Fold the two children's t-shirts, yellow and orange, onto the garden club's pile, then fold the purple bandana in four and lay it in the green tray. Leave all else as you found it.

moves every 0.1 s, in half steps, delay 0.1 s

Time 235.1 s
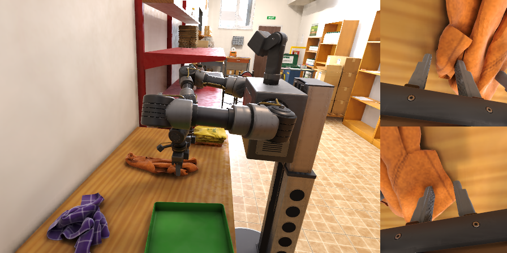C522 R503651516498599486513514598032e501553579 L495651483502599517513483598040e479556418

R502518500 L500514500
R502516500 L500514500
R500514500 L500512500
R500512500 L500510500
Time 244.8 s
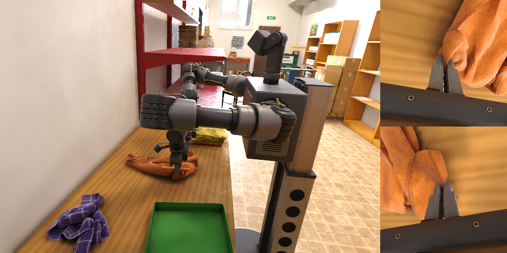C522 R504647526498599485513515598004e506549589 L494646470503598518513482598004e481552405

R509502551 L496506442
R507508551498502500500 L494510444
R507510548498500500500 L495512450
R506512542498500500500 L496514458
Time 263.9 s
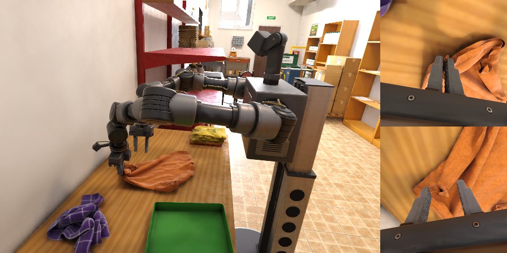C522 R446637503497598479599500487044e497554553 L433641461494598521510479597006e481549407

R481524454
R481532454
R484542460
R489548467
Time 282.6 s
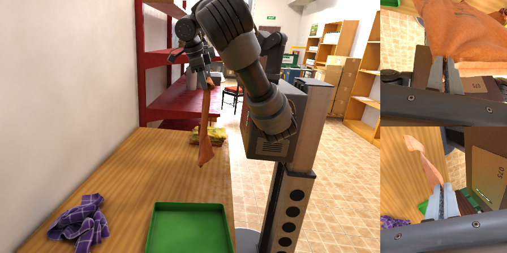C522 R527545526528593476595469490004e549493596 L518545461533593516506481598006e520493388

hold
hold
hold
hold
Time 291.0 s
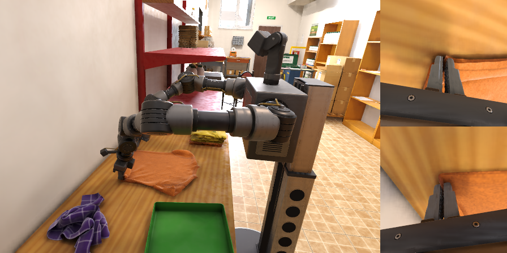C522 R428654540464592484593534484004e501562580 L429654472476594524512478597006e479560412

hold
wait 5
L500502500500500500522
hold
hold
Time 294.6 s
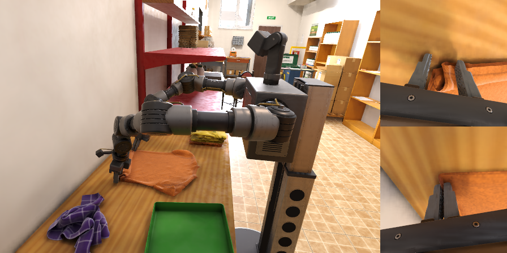C522 R429654540464592484593534484004e501562580 L426654471479595524512478597040e479561413

hold
hold
L502516502502500498494
hold
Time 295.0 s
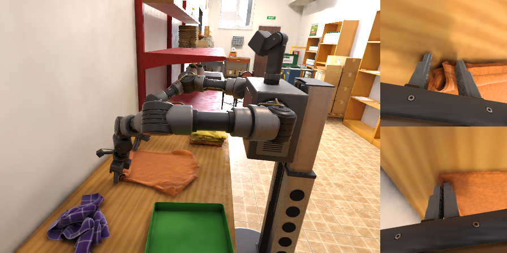C522 R429654540464592484593534484004e501562580 L426654471478595523512479597040e479561414

hold
L502516502502500498504
L503514506502502498490
L503514508502502498493
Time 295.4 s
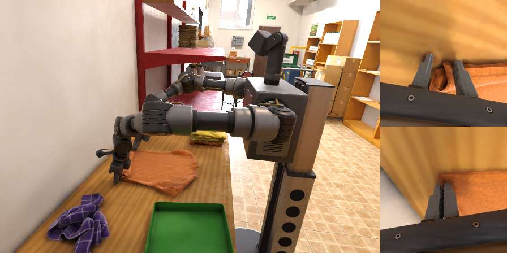C522 R429654540464592484593534484004e501562580 L426655469478595522511480597028e479561414

L504512514504502497494
hold
hold
L501512510504500499500
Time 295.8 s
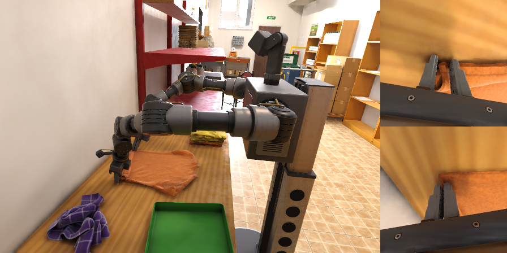C522 R429654540464592484593534484004e501562580 L426655470479595522512480597021e479561414

L501512508504500499492
hold
hold
hold
L501510506502500500493
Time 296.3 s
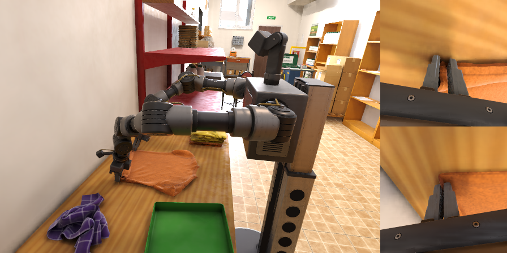C522 R429654540464592484593534484004e501562580 L426655470479595522512480597014e479561414

hold
L500510500502500500503
L500510500502500500495
hold
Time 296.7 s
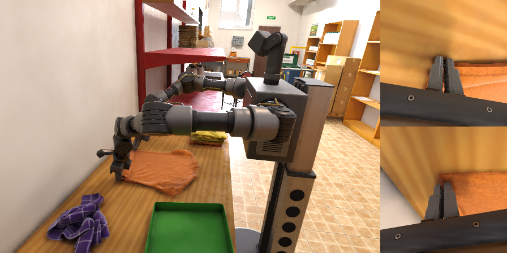C522 R429654540464592484593534484004e501562580 L426655471479595523512479597005e479562414

hold
hold
L500510498498500498500
hold
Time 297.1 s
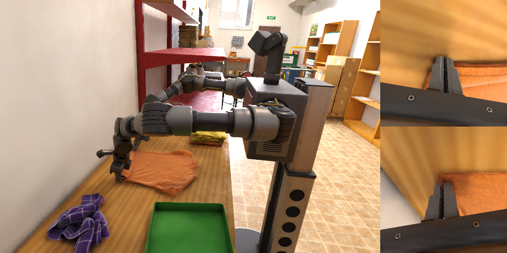C522 R429654540464592484593534484004e501562580 L426655471478595524512478597003e479562413

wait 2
L499504496
L499496496
L497482496500500502500
L492470497501500504500
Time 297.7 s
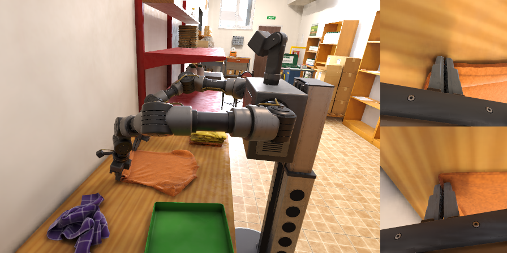C522 R429654540464592484593534484004e501562580 L426655471479595524512478597003e479562414

L481470497501500508500e501476496
L467478495502498512500
L457492494502498514500
L453504493502498514500
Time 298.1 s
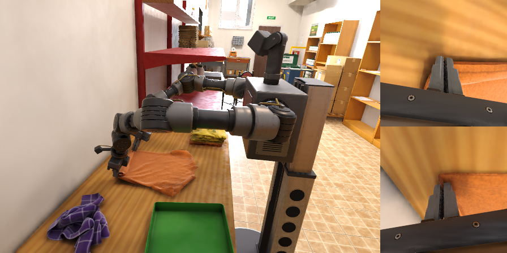C522 R429654540464592484593534484004e501561580 L423650471474594525513478597003e479558413

L459512494501500510500
L469516494501498508500
L479516497
L488512498499500504500
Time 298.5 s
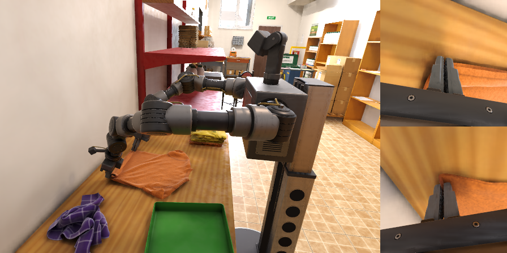C522 R429654540464592484593534484004e501562580 L415652470468591525513478597003e479561414

L494508499
L498502498500500502500
hold
hold
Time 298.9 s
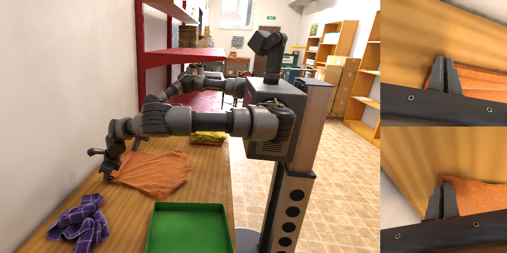C522 R429654540464592484593534484004e501562580 L413653469466591525514478597003e479563415

hold
R502488502500500498500 L504488499498500498500
R506472501499500496500 L510472499497500494500
R514446500499500492500e505452503 L520448495499500490500
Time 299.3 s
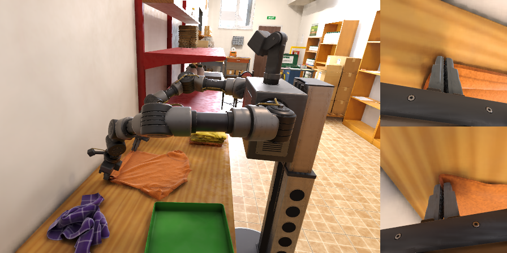C522 R429654540464592484593533484004e501561580 L413653469466591525513478597003e479562414

R524428497501500490500 L529434494498502488500
R532414496500500488500 L537420493498502486500
R535412493500498486500 L545414492498502484500
R540412494498498484500 L551412493498502482500
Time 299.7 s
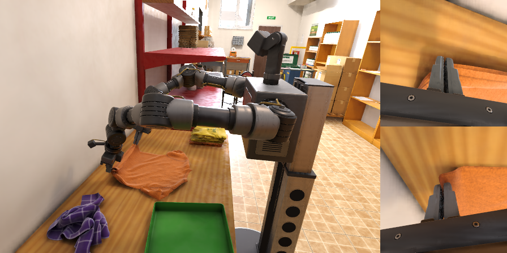C522 R433641539470594484595528484004e502551581 L418641468473593525513478597003e480553412

R544414494498498484500 L556412494498502482500
R550418493498498486500 L558416494496502484500
R556420494498498486500e524438511 L562418493496502484500e518434487
R562424495498498486500 L564422493498502484500e522436485
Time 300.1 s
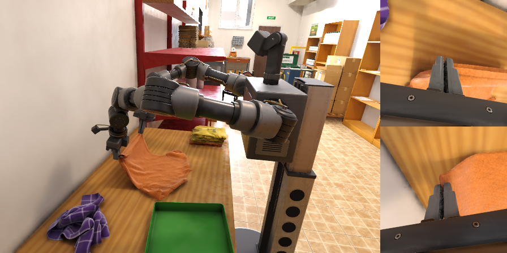C522 R441625538479596482597519485004e506539583 L428624467483596524511478597003e482541408

R566426497500498486500 L566424493498502484500
R566426495498500486500 L568426493498502484500
R564424493498500486500 L568428493498502486500
R563424491498498486500 L570428492498502486500
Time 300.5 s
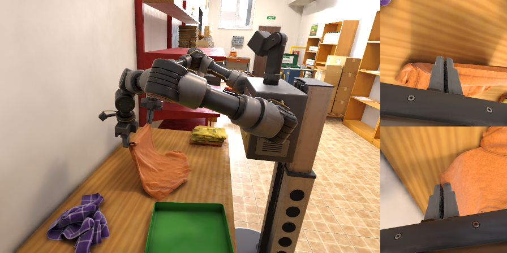C522 R453610537487597481598510485004e511528587 L441609466493597522510478597003e487529404

R565424491500498486500 L570428492496502486500
R564424493498498486500 L568424493496502486500
R564426497498498488500e535450507 L566422495498502486500
R563428499498498488500 L566424495498502486500e535444491
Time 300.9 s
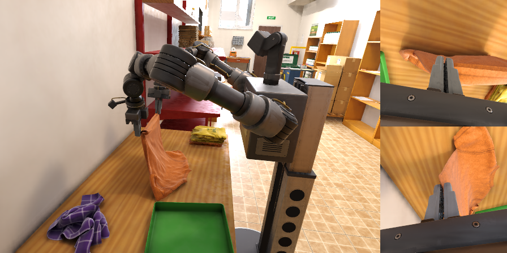C522 R465595535495598480599502486004e517519589 L454595465501598521510479597003e492520400

R566428497498498486500 L568424497498500486500e542436494
R568428495498498486500 L570426496498502488500e542442494
R568430495500498488500e544446500 L570426496498502488500e544444494
R570430496500500488500e548446499 L572428496498502486500e546444496
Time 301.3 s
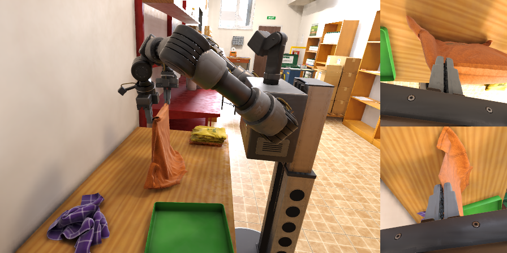C522 R478581535503598478599494487004e525510591 L467580464509598520509479597003e499510398

R572432496498498486500e545454502 L572432496498500486500e544450496
R574436496498498486500e545462506 L577436499498502486500
R574440498498498486500e551458503 L577438501498502486500
R579442499498498486500e553460507 L583442499498502486500e545462490
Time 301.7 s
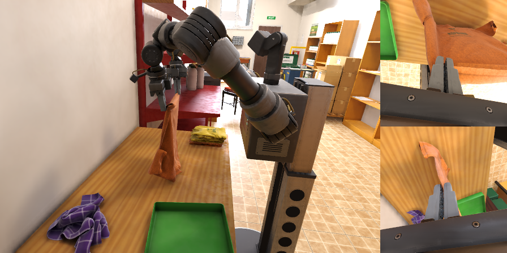C522 R492568534511597477598486488004e534501592 L481567463516597519508479598003e508500397

R581442499498498486500e550468511 L586444496498502488500e546464485
R585442498498498488500e546476514 L590446495498502488500e542472480
R586446496498498488500e544480514 L592448497498502488500
R586450494498498486500 L591452497498502486500
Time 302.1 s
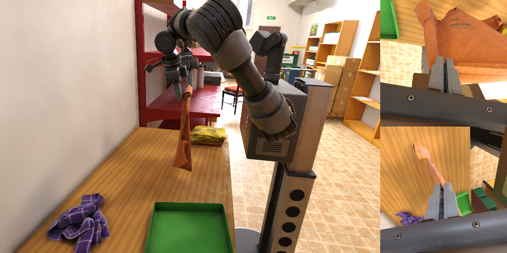C522 R507557534518595477597479489004e544495595 L497556463524595518507480598003e516494394

R586454494498498486500 L587454498498502486500
R582460495498498488500 L578460497498502488500
R572468496499498490500 L568468497499502490500
R554478496499500492500 L554480496499502492500
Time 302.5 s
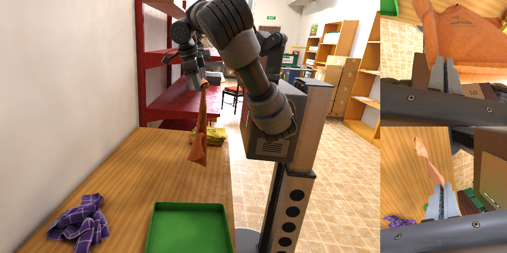C522 R523548533525594476595472490004e552493599 L514547462531594517506480598003e520492389

R534486497499500494500 L536488497499500494500
R516494498 L518494498
hold
hold
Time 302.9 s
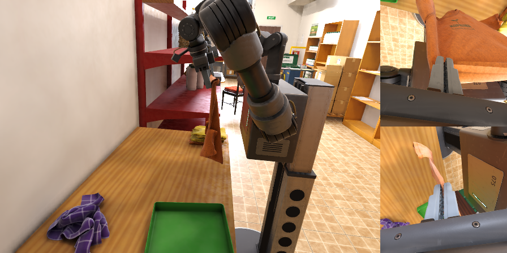C522 R531545533529593475594468490004e554494601 L522544462534593516506480598003e521493387

hold
hold
hold
hold
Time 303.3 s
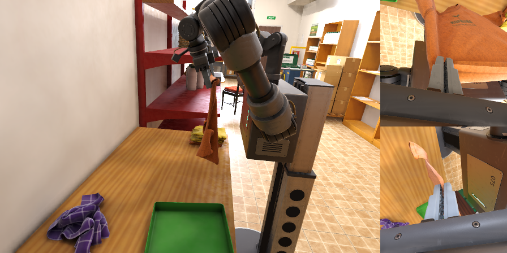C522 R531545533529592475594468490004e554494601 L522544462535592516506480598003e521493387

hold
hold
hold
hold
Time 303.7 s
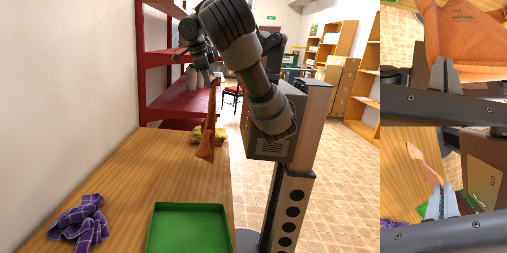C522 R531545532529592475594468490004e554494601 L522544462535592516506480598003e521493387

hold
hold
hold
hold
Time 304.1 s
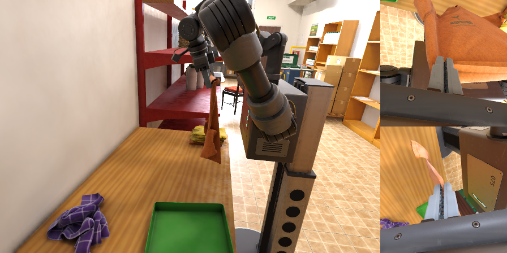C522 R531545532529592475594468490004e554494601 L522544462535592516506480598003e521493387

hold
hold
hold
hold
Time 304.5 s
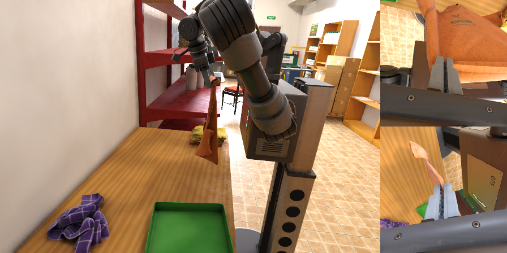C522 R531545532529592475594468490004e554494601 L522544462535592516506480598003e521493387

hold
hold
hold
hold
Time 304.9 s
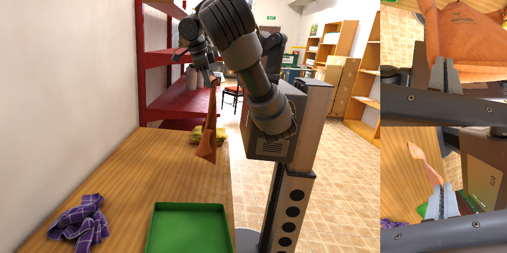C522 R531545532529592475594468490004e554494601 L522544462535592516506480598003e521493387

hold
hold
hold
hold
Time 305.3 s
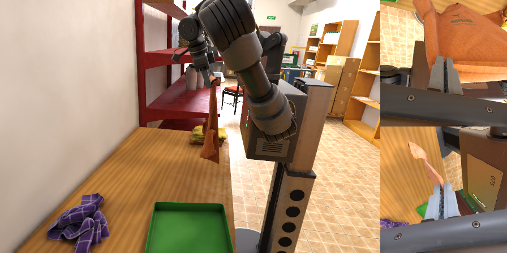C522 R531545532529592475594468490004e554494601 L522544462535592516506480598003e521493387

hold
hold
hold
hold
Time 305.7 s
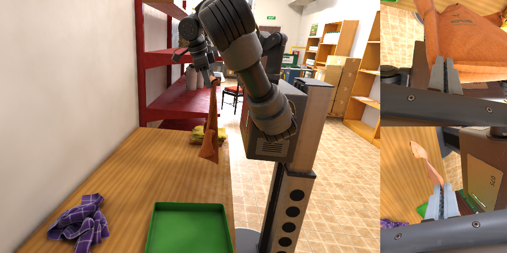C522 R531545532529592475594468490004e554494601 L522544462535592516506480598003e521493387

hold
hold
hold
hold
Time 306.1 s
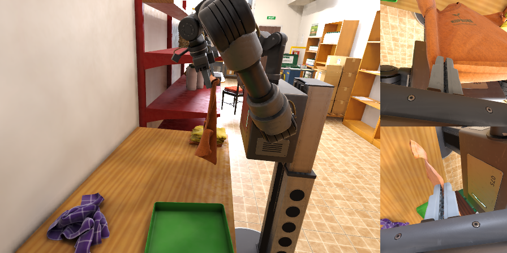C522 R531545532529592475594468490004e554494601 L522544462535592516506480598003e521493387

hold
hold
hold
hold
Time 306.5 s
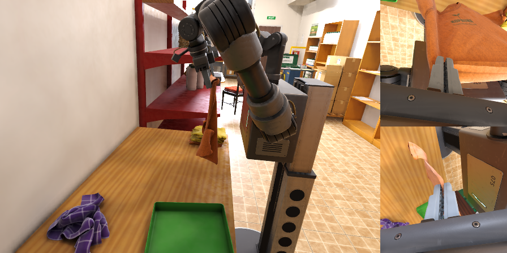C522 R531545532529592475594468490004e554494601 L522544462535592516506480598003e521493387

hold
hold
hold
hold
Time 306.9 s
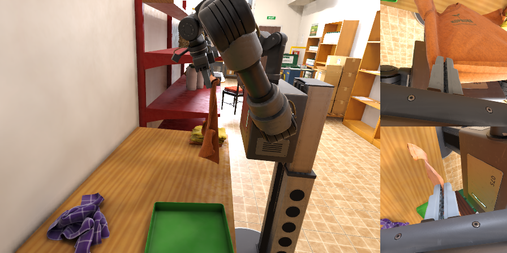C522 R531545532529592475594468490004e554494601 L522544462535592516506480598003e521493387

hold
hold
hold
hold
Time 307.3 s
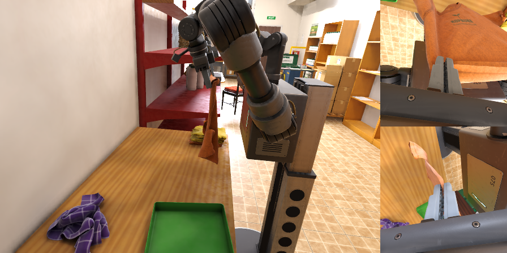C522 R531545532529592475594468490004e554494601 L522544462535592516506480598003e521493387

hold
hold
hold
hold
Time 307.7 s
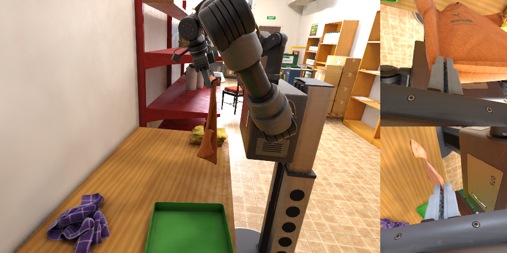C522 R531545532529592475594468490004e554494601 L522544462535592516506480598003e521493387

hold
hold
hold
hold
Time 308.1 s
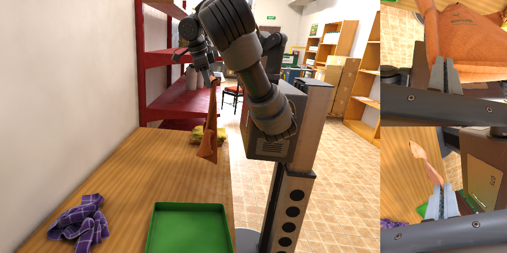C522 R531545532529592475594468490004e554494601 L522544462535592516506480598003e521493387

hold
hold
hold
hold
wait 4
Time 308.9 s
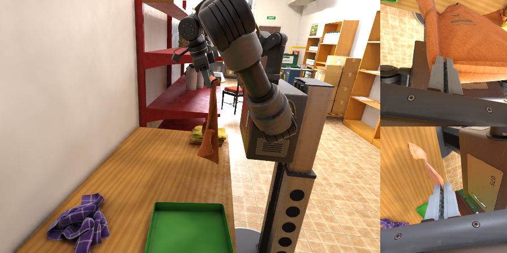C522 R531545532529592475594468490004e554494601 L522544462535592516506480598003e521493387

hold
hold
hold
hold
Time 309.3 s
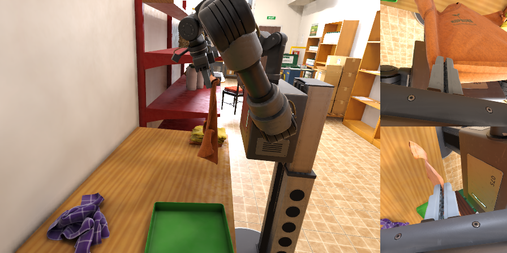C522 R531545532529592475594468490004e554494601 L522544462535592516506480598003e521493387

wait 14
R506504501500500498500 L506508499500500498500
R512512500 L514520500499500496500
R520522501499498496500 L520538501499500494500
R524530501499498494500 L524552501499502494500
